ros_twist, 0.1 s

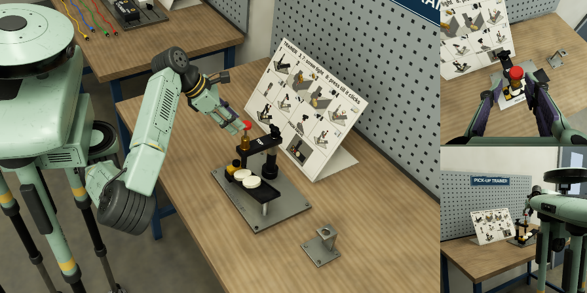R 605 23 272, 65 0 -76, -1 -100 -1, 43. Base. Camera 469 -876 1037, 8 72 -69, 99 -10 1

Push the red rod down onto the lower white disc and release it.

twist: {linear: {x: 0.118, y: 0.023, z: 0.080}, angular: {x: 0.00, y: 0.00, z: 0.00}}
gripper: {position: 0.013}
cmd_vel: {linear: {x: 0.000, y: 0.000}, angular: {z: 0.00}}
